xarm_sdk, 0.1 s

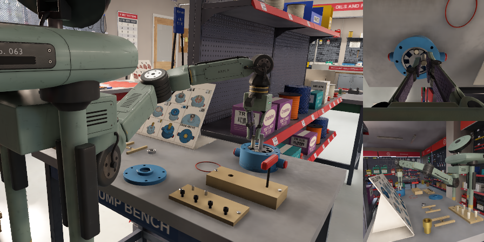R 776 -183 121, 1 0 -100, 0 100 0, 11. Base. Camera -161 -561 399, 78 58 -24, 61 -79 3
arm.set_servo_cartesian([776.4, -183.5, 120.6, 179.8, 0.3, 180.0])
arm.set_gripper_position(81)
base.move(0.0, 0.0, 0.0)

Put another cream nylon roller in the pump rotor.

arm.set_servo_cartesian([776.4, -183.5, 118.6, 179.8, 0.3, 180.0])
arm.set_gripper_position(0)
base.move(0.1, 0.0, 0.0)
